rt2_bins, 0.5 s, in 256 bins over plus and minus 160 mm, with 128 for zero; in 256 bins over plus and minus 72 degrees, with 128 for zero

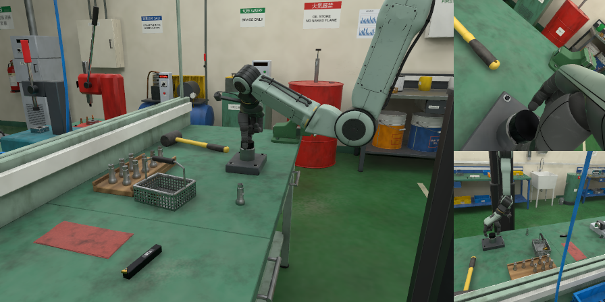R 505 -210 919, 0 0 -100, 3 -100 0, 41, tips 19 14 149, 19 97 151, 8 52 89, -13 48 79. Camera 256 888 1235, 27 -91 -30, -96 -28 0

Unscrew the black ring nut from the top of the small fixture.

0 128 128 128 128 128 128 230 128 140 128 128 117 128 128 128 128 128 128 128
